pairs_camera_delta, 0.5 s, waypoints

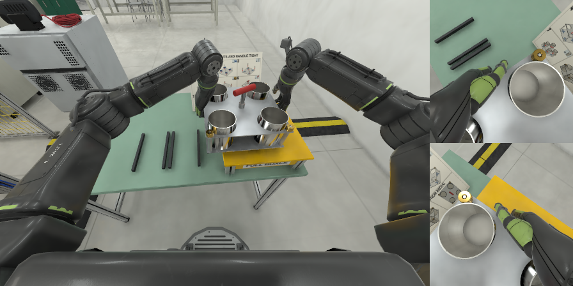R 201 -166 595, -61 35 71, 79 14 60, 0, tips 64 96 80, 22 81 104, 4 84 111, -13 79 106, -32 69 91. L 4 -152 579, 57 24 79, 82 -29 -50, 0, tips 64 -96 80, 24 -80 105, 5 -84 111, -13 -79 106, -31 -68 91. Base. Head 0 52. Camera 586, 0 -61 -79

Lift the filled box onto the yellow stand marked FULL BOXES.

R: position x=+94 y=+2 z=+1 rotation rx=-0.2 ry=+2.2 rz=-0.1 thumb thumb_x=+0 thumb_y=+0 thumb_z=+0 index index_x=+1 index_y=-6 index_z=-2 middle middle_x=+0 middle_y=+0 middle_z=+0 ring ring_x=+0 ring_y=-1 ring_z=+0 little little_x=+2 little_y=-6 little_z=-4 | L: position x=+93 y=+1 z=+1 rotation rx=-0.4 ry=-0.7 rz=+1.3 index index_x=+0 index_y=+6 index_z=-3 middle middle_x=+0 middle_y=-1 middle_z=+0 ring ring_x=+0 ring_y=+0 ring_z=+0 little little_x=+1 little_y=+8 little_z=-4 | base forward=+0 left=+0 turn_left=+0.0
